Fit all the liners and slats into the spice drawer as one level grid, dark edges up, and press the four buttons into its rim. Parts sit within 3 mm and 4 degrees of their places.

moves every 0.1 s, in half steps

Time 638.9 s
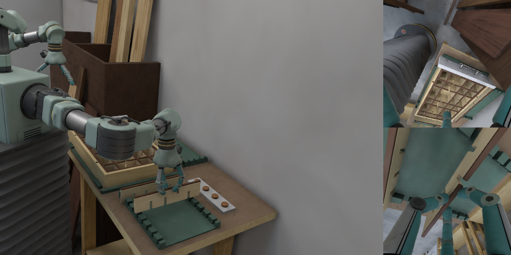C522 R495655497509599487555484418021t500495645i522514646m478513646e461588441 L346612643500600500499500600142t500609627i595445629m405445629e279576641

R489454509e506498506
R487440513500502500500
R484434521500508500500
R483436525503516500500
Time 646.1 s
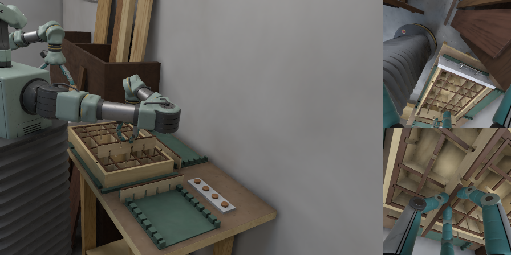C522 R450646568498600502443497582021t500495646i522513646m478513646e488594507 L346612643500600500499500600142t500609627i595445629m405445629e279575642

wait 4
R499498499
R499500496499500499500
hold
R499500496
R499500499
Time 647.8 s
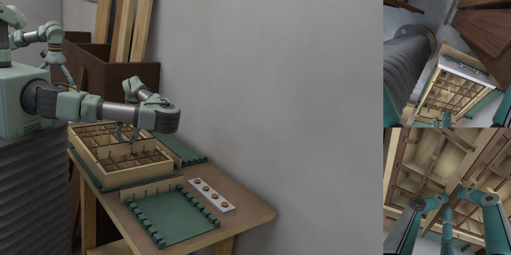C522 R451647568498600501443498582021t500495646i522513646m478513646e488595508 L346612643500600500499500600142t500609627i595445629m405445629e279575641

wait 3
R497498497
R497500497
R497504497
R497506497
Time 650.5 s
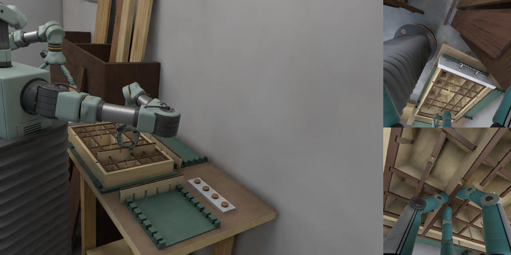C522 R450653568498600502443497582021t500495646i521513646m478513646e488598506 L346612643500600500499500600142t500609627i595445629m405445629e279575641

R499506499500500497500
R499504499
R499504499
R500504500
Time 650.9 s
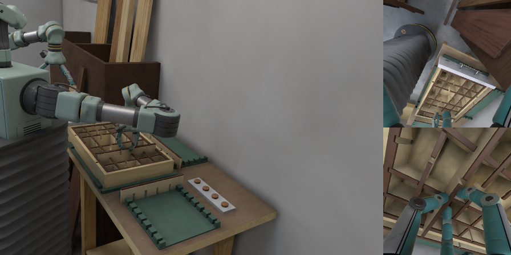C522 R450655568499600502443498582021t500495646i522513646m478513646e488598507 L346612643500600500499500600142t500609627i595445629m405445629e279575641

R500506500
R500504500499500499500
R499504499
R500502497
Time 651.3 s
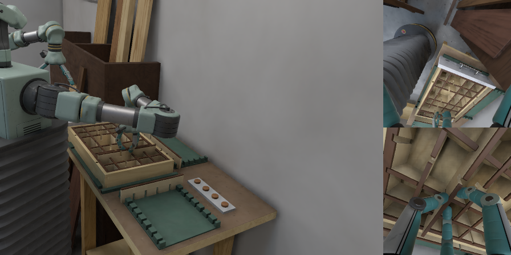C522 R451656568499600501443499582021t500495646i522513646m478513646e488599507 L346612643500600500499500600142t500609627i595445629m405445629e279575641

hold
hold
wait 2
Rt500496499i504502500m495503500
Rt500491498i507504500m493504500
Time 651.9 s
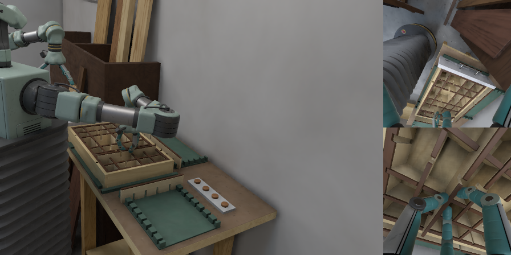C522 R451656568499600501443499582022t500494646i522513646m478513646e488599507 L346612643500600500499500600142t500609627i595445629m405445629e279575641

Rt500491498i510505500m490505500
Rt500489500i509504500m491504500
Rt500494502i502500500m499500500
Rt500498502i497498500m504498500
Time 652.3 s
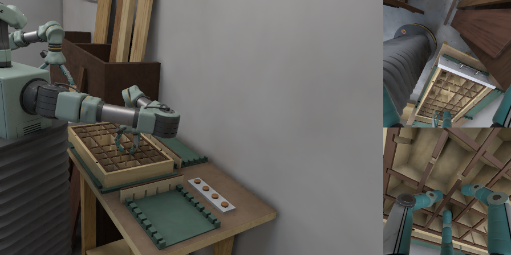C522 R451657567499600501443499582044t500482645i531518646m468518646e488599507 L346612643500600500499500600142t500609627i595445629m405445629e279575642

R497498500t500501502i495497500
Rt500501501
hold
hold
hold
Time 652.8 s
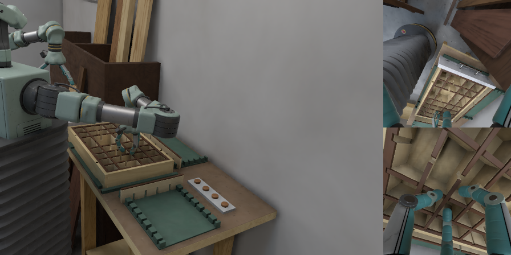C522 R451657568499600501443499582036t500483646i526515646m473515646e488599507 L346612643500600500499500600142t500609627i595445629m405445629e279575642

R499484499e500504506
R499472501
R501460510500492500500
R507458521500482500500
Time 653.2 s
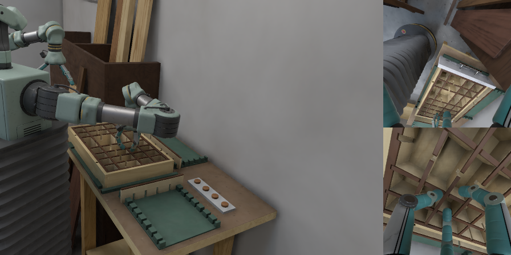C522 R451653568499600501442499582036t500483646i526515646m473515646e488599507 L346612643500600500499500600142t500609627i595445629m405445629e279576641

R511470537500468500500
R517486548500460500500
R520498554499456501500
R521500555499454501500
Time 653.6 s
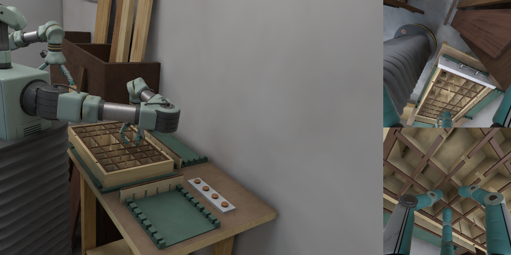C522 R454650577498600500425499566036t500483646i526515646m473515646e487596513 L346612643500600500499500600142t500609627i595445629m405445629e279576641

R521500555500454500500
R521498555500454500500
R520498554500454500500
R521500552501454501500
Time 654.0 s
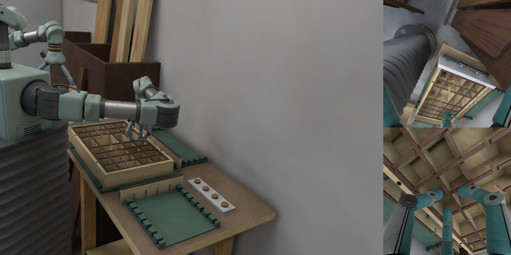C522 R458650586498600499410498543036t500483646i526515646m473515646e487595521 L346612643500600500499500600142t500609627i595445629m405445629e279576641

R518500552501454501500
R520500551501454501500
R520498554500454500500
R520498554501454501500
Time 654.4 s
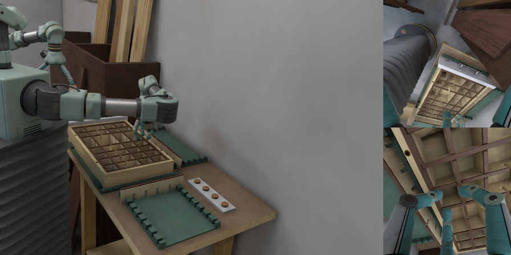C522 R462651595497600498401497517036t500483646i526515646m473515646e485594528 L346612643500600500499500600142t500609627i595445629m405445629e279576641

R519498555500454503500
R518496552500454503500
R518496552501454501500
R518498552501454501500
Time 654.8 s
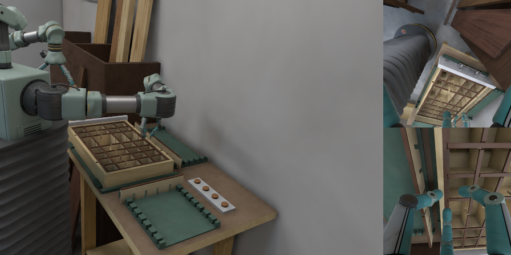C522 R465651604496600497400495493036t500483646i526515646m473515646e483592536 L346612643500600500499500600142t500609627i595445629m405445629e279576641

R521500552501454501500
R523500551501454501500
R524500549501454501500
R523500548503454503500
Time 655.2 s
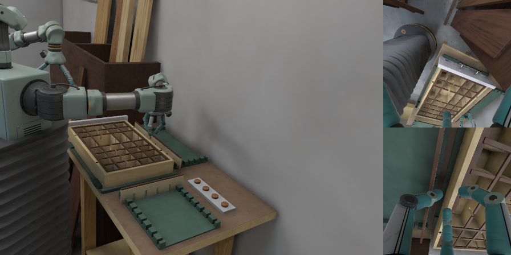C522 R470651614495600496407494464036t500483646i526515646m473515646e479590544 L346612643500600500499500600142t500609627i595445629m405445629e279576641

R521504547503458503500
R517510542501462501500
R511522528501474501500
R504528513500486500500
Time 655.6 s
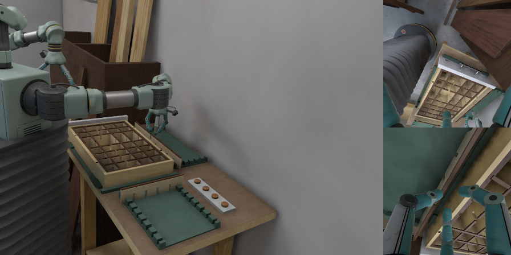C522 R473654621494600496417493445036t500483646i526515646m473515646e475590552 L346612643500600500499500600142t500609627i595445629m405445629e279576641

R500522500
hold
R499502496
hold
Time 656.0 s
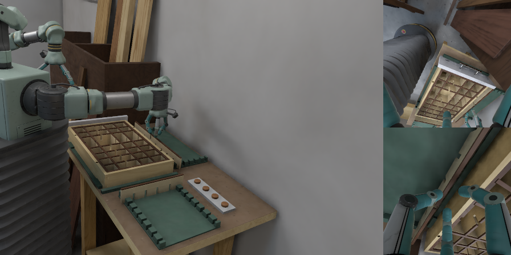C522 R473656621494600496417493444036t500483646i526515646m473515646e475592552 L346612643500600500499500600142t500609627i595445629m405445629e279576641

hold
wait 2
Ri495497500m505497500
hold
hold
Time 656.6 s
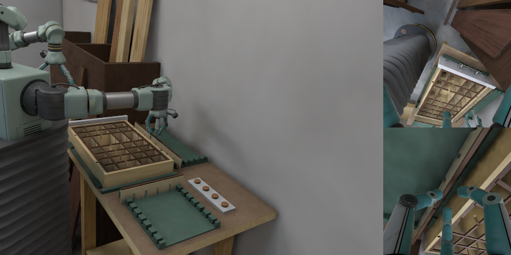C522 R473657621494600496417493445032t500483646i523513646m476514646e475592552 L346612643500600500499500600142t500609627i595445629m405445629e279576641

hold
hold
Ri500500501m501500501
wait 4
R499498499
R497502500
R497506500
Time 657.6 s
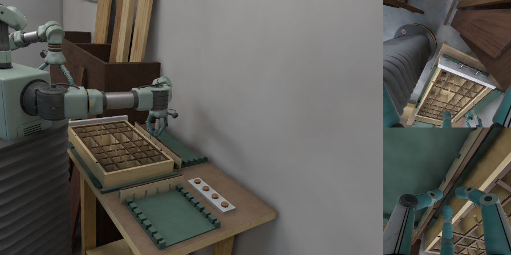C522 R473657621494600496417493445029t500483646i522512647m479513647e475592552 L346612643500600500499500600142t500609627i595445629m405445629e279576641

R497508500501498501500
R501508499
R501510499
R501510496
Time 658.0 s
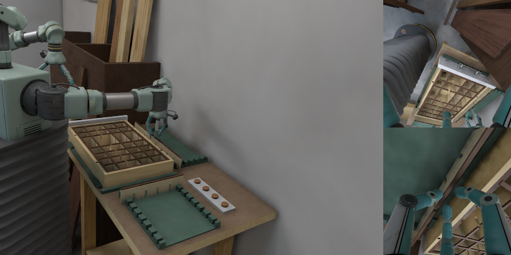C522 R473659621494600496418493444029t500483646i522512647m479513647e475593552 L346612643500600500499500600142t500609627i595445629m405445629e279576641

R499512496
R499510496
R500512497
R500512497
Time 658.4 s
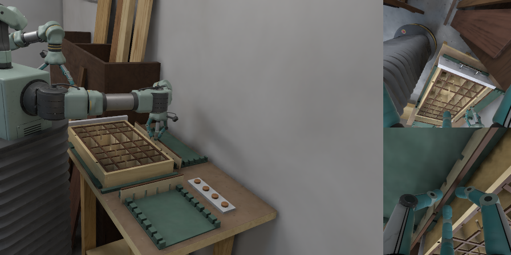C522 R473661621494600496418493444029t500483646i522512647m479513647e475594552 L346612643500600500499500600142t500609627i595445629m405445629e279576641

R501510499
R503506500
hold
hold
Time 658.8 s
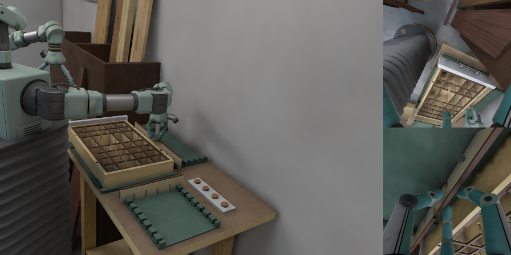C522 R474663621494600496418493444029t500483646i522512647m479513647e475595553 L346612643500600500499500600142t500609627i595445629m405445629e279576641

hold
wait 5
Rt500515497
Rt500516496
Rt500515495
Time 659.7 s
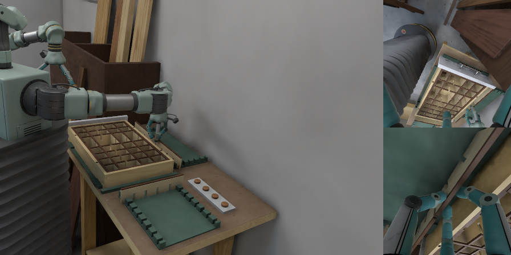C522 R474663621494600496418493444024t500490645i522512647m479513647e475595553 L346612643500600500499500600142t500609627i595445629m405445629e279576641

Rt500514493
Rt500517491i499497499m499496499
Rt500517491i499494498m499493498
R499496496i499490497m499489497
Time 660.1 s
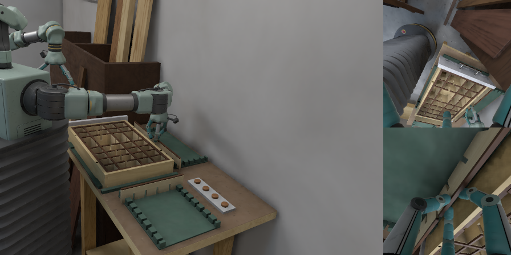C522 R474663621494600496418493444022t500498644i521517647m478517647e475595553 L346612643500600500499500600142t500609627i595445629m405445629e279576641

Ri499486496m500485496
Ri498484496m502484496
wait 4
R499496499
R499496499499500501500
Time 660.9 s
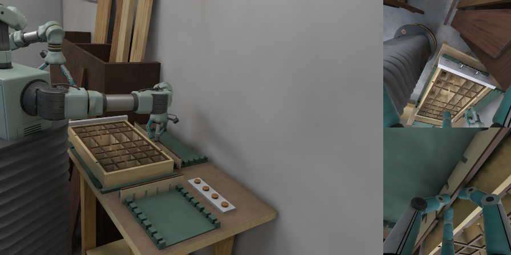C522 R474663621494600496418493444021t500498644i522515647m478516647e475595552 L346612643500600500499500600142t500609627i595445629m405445629e279576641

R500496500496500504500
R501496499496500507500
R503494500494500508500
R501492501494500508500
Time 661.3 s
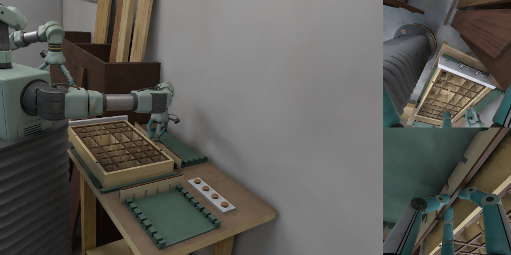C522 R475663621491599494418489444021t500497644i522515647m478515647e474595554 L346612643500600500499500600142t500609627i595445629m405445629e279576641

R500488500
R499484499
R500480497
R500480497
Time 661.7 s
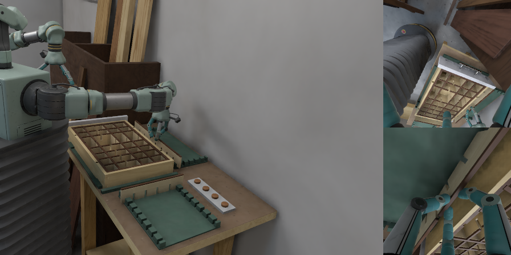C522 R475661621488599492418486444021t500497644i522515647m478515647e473594556 L346612643500600500499500600142t500609627i595445629m405445629e279576641

R500480497
R499482499
R499482499
R497482497
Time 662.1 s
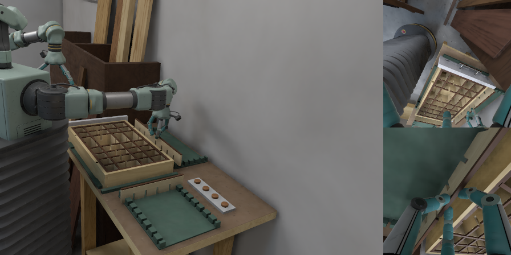C522 R475659622488599492418486444021t500497644i522515647m478515646e473593556 L346612643500600500499500600142t500609627i595445629m405445629e279576641

R496482496
R496484496
R499486496
R499490496
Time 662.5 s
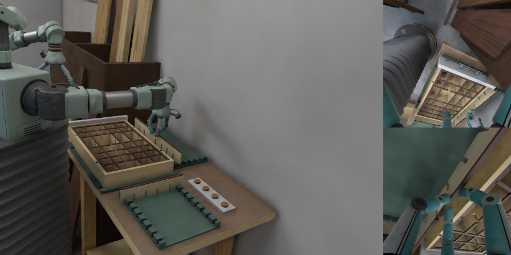C522 R475656621488599492418486444021t500497644i522515647m478515646e473591556 L346612643500600500499500600142t500609627i595445629m405445629e279576641

hold
hold
hold
R497486497
R497474497
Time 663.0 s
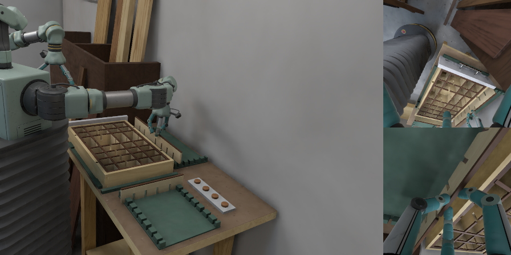C522 R475656621488599492418486444021t500497644i522515647m478515646e473591555 L346612643500600500499500600142t500609627i595445629m405445629e279576641

R497456497
R497442494
R489430492
R479430484
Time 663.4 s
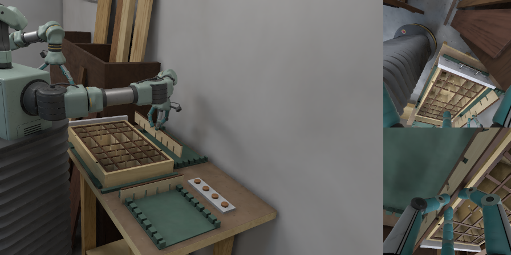C522 R474646621488599492418486444021t500497644i522515647m478515646e473586555 L346612643500600500499500600142t500609627i595445629m405445629e279576641

R458446472
R441468461
R428488451500500500500
R422496448501500499500e520518466
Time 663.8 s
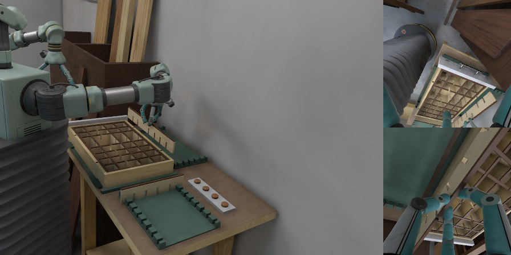C522 R464641615489599492418486444021t500497644i522515647m478515646e476583549 L346612643500600500499500600142t500609627i595445629m405445629e279576641

R421498444
R422496442
R424494444
R422496445500500500500
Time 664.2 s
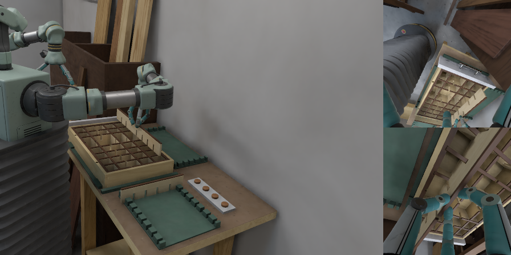C522 R451641606490599493418488444021t500497645i522515647m478515646e480586543 L346612643500600500499500600142t500609627i595445629m405445629e279576641

R421498444
R419498442
R419498442500500500500
R421498444
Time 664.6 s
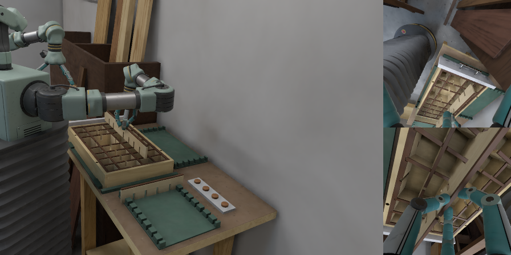C522 R438641596490599494418488444021t500497645i522515647m478515646e481588541 L346612643500600500499500600142t500609627i595445629m405445629e279576641

R428502451
R438506458
R452508466
R465508473
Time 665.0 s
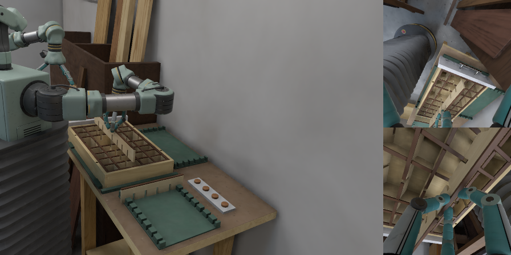C522 R428643590490599494418488444021t500497645i522515647m478515646e480590542 L346612643500600500499500600142t500609627i595445629m405445629e279576641

R480502483
R490500490
hold
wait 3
R499498499
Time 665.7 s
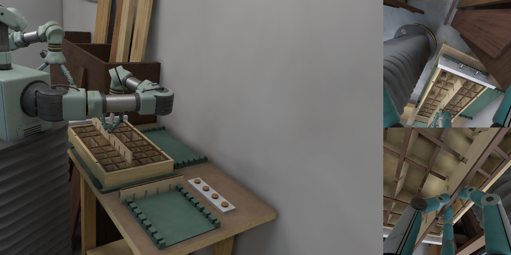C522 R426643588490599493418488444021t500497645i522515647m478515646e480591542 L346612643500600500499500600142t500609627i595445629m405445629e279576641

R499500499501500499500
R499504499
R499506499501498499500
R499506499501498499500
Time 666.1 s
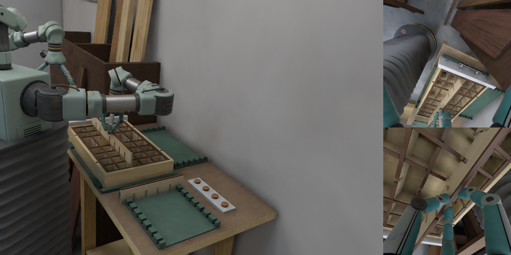C522 R426644588491599494418489444021t500497645i522515647m478515646e480591542 L346612643500600500499500600142t500609627i595445629m405445629e279576641

R499504499
R500502500501500499500
hold
hold
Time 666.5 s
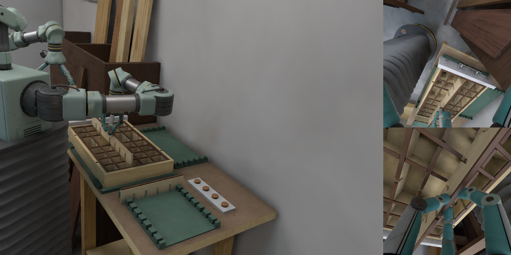C522 R426645589491599494418490444021t500497645i522515647m478515646e480592542 L346612643500600500499500600142t500609627i595445629m405445629e279576641

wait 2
R500498497
hold
R500500494
hold
R500500494
R500500497
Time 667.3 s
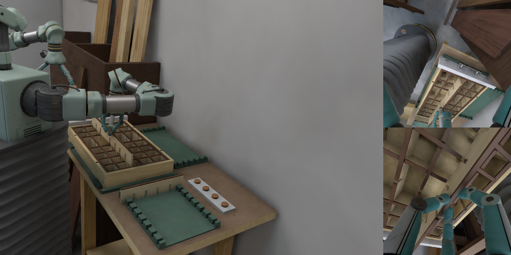C522 R426646588491599495418490444021t500497645i522515647m478515646e480592542 L346612643500600500499500600142t500609627i595445629m405445629e279576641

R500500497
R500500497499500499500
hold
hold
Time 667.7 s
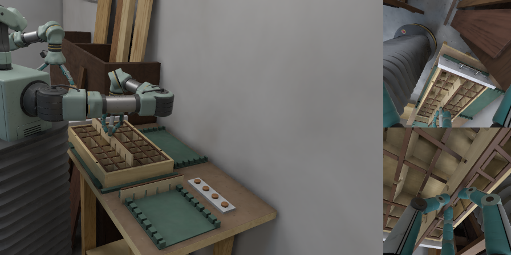C522 R426646588492599494418490444021t500497645i522515647m478515646e480592542 L346612643500600500499500600142t500609627i595445629m405445629e279576641

hold
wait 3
R499496499503500500500
hold
hold
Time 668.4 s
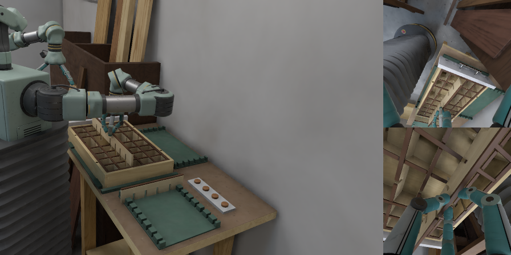C522 R426646588492600495418490444021t500497645i522515647m478515646e480592542 L346612643500600500499500600142t500609627i595445629m405445629e279576641

R499498499
R497500500
hold
R497500497
R497500497
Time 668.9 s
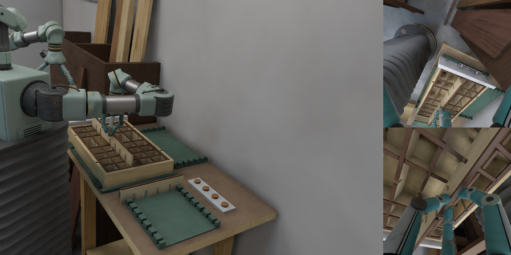C522 R426647588492600495418490444021t500497645i522515647m478515646e480593542 L346612643500600500499500600142t500609627i595445629m405445629e279576641

R499500496
hold
R500498497
hold
R499498499
R499498499
hold
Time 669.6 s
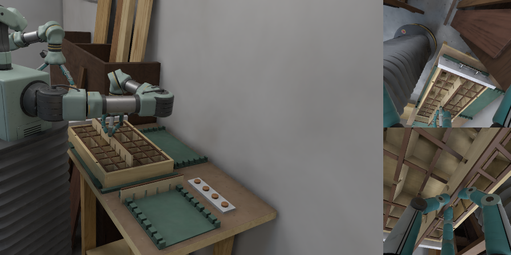C522 R426647588492600495418490444021t500497645i522515647m478515646e480593542 L346612643500600500499500600142t500609627i595445629m405445629e279576641

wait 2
R497500497
R497502497
R497506497
R499508496
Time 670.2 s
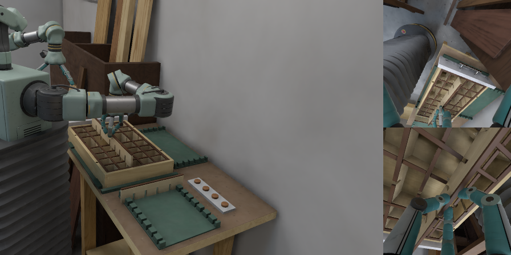C522 R426648588492600495418490444021t500497645i522515647m478515646e480593542 L346612643500600500499500600142t500609627i595445629m405445629e279576641

R499510496
R497510497
R497510500
R497510500
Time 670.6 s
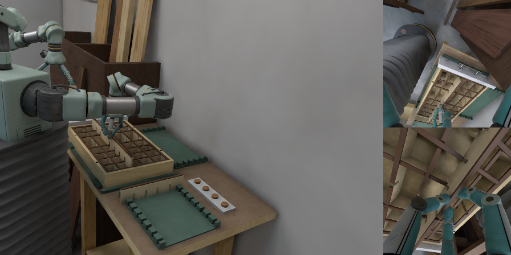C522 R426650588492600495418490444021t500497645i522515647m478515646e480595542 L346612643500600500499500600142t500609627i595445629m405445629e279576641

R499510499499500501500
R499510499
R500508497
R501506499
